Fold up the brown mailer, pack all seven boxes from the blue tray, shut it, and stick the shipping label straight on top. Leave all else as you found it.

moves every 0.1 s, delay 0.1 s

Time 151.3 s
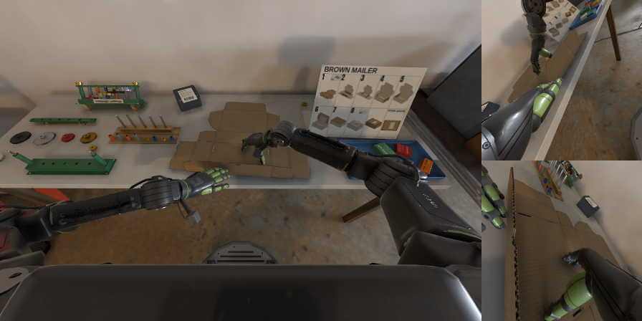C555 R513642357502600499431502572096t515488623i521606624m504608625r487607622l472604602e591586296 L471639310505600505435507425029t556396574i526358599m504347602r483355597l461381590e380586266 E500555

L503502482r496495493
Rm502488502 L506504474r497497495
L510504471r498498496
Rm501488502 L520502477r499499498
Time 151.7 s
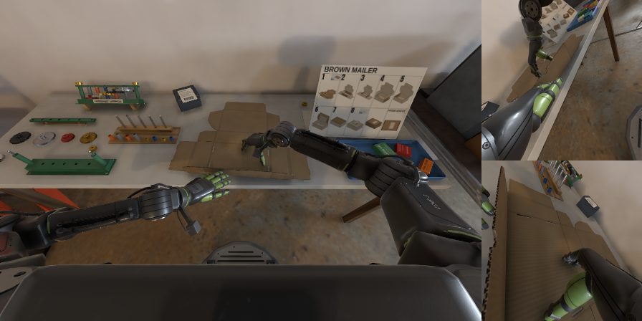C555 R513642356502600499431502572096t515488623i521606624m505607625r487607622l472604602e591586296 L473640301505600506435508425029t556396574i526358599m504347602r480351593l461380588e380589261 E500555

L529500486r500498497e523525511
L534499493i501499498e530527518
L535498496e534527518
Rm500489502 L534498497i501498497r501499499e534525515
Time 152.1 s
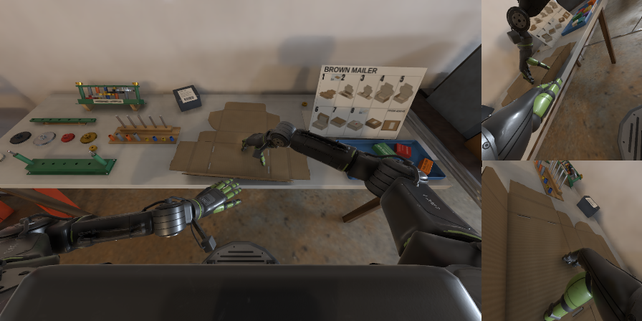C555 R513642356502600499431502572096t515488623i521606624m505606625r487607622l472604602e591586296 L483641296505600506435508424029t556396574i526358599m504347602r480351591l461380588e388598265 E500555

L530498497r502504506
L524499498i500497497m500499499r502505508
L517499498r502503504
Rm500493502 L510499499i500497496r502503504
